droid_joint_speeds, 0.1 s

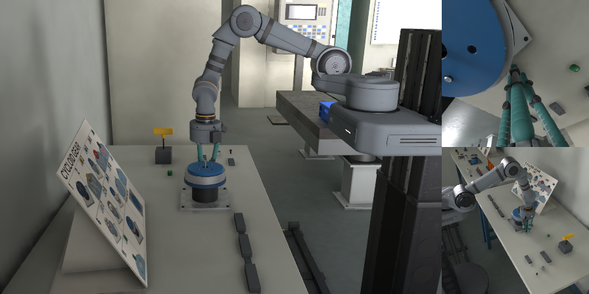R joints 60 -55 59 101 -6 23 -100, 516 -166 24, 0 0 -100, 100 0 0, 20. Torso joints 829. Base. Camera 559 1097 532, -7 -95 -30, -100 7 2

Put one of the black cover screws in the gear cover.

[0.00, 0.00, 0.00, 0.00, 0.00, 0.00, 0.00, 0.94, 0.000, 0.000, 0.000, 0.00]
